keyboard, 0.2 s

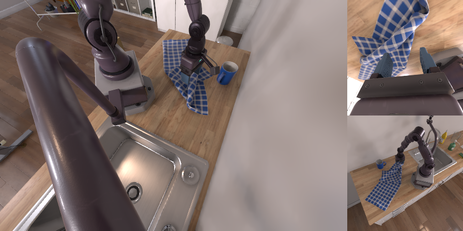R 74 371 381, 0 100 0, -65 0 -76, 65. Camera 506, 0 90 45, 100 0 0

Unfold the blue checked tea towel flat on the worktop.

> d5 f12 w1 e14 z4
